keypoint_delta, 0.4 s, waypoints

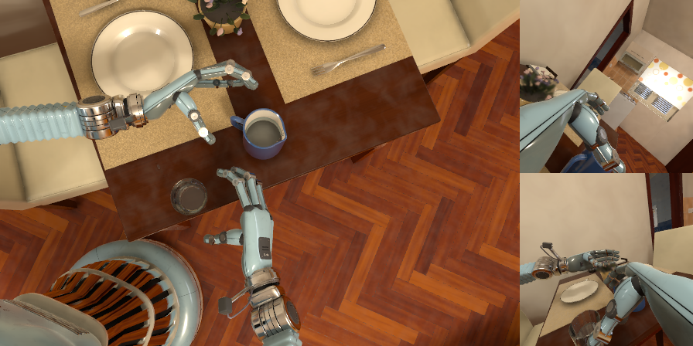R -78 988 58, -75 61 26, 24 -12 96, 108, tips 16 23 127, 25 155 127, 6 155 127, -12 156 123, -28 154 104. L -54 937 239, 78 23 -58, -60 5 -80, 108, tips 16 -23 127, 25 -155 127, 7 -156 128, -11 -156 122, -27 -152 106. Camera 1148, 0 99 12, 100 0 0

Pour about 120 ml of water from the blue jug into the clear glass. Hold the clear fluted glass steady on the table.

done
